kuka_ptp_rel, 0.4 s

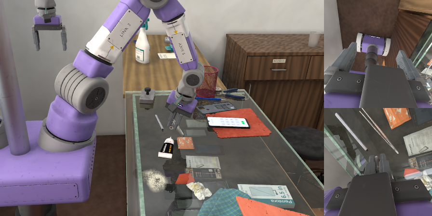R joints 42 15 -33 125 34 36 -79, 191 -461 44, 24 21 -95, -36 -89 -29, 12. L joints -28 40 -1 75 -18 75 33, 494 -2 239, 0 0 -100, 0 -100 0, 94. Torso joints 322. Camera -813 -292 627, 88 -11 -45, -11 -99 3

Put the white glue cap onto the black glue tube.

R: PTP_REL {A1 1.60, A2 2.86, A3 -1.10, A4 0.62, A5 5.36, A6 -0.95, A7 -7.25}
R: GRIP(10.0)
L: PTP_REL {A1 0.04, A2 -0.01, A3 0.00, A4 0.10, A5 0.00, A6 -0.10, A7 -0.01}
